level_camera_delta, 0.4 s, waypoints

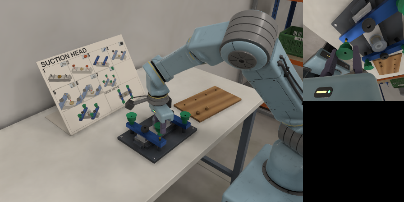R 21 560 759, 0 100 0, -38 0 92, 38. Base. Camera 1535, 0 53 85, 100 0 0

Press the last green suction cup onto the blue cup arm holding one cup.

R499509497501499502495 B500500500
